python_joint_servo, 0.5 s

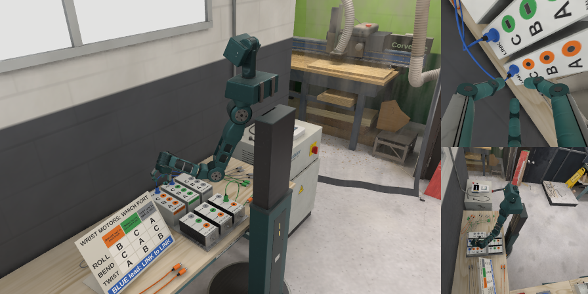R joints -48 15 104 -59 -108 -89, 451 210 220, 39 0 -92, -44 88 -19, 39, tips 0 -28 153, 24 14 153, -24 14 153. Torso joints 826. Base. Camera -778 1187 1252, 56 -68 -48, -78 -63 -2
arm.servo_j([-0.830, 0.267, 1.819, -1.025, -1.882, -1.553])
arm.gripper.move(0.039)
arm.move_thumb(0.000, -0.028, 0.153)
arm.move_index(0.024, 0.014, 0.153)
arm.move_middle(-0.024, 0.014, 0.153)
torso.move(0.826)
base.move(0.000, 0.000, 0.000)

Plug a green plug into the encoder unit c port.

arm.servo_j([-0.745, 0.235, 1.858, -0.988, -1.878, -1.676])
arm.gripper.move(0.025)
arm.move_thumb(0.000, -0.023, 0.153)
arm.move_index(0.018, 0.010, 0.153)
arm.move_middle(-0.018, 0.010, 0.152)
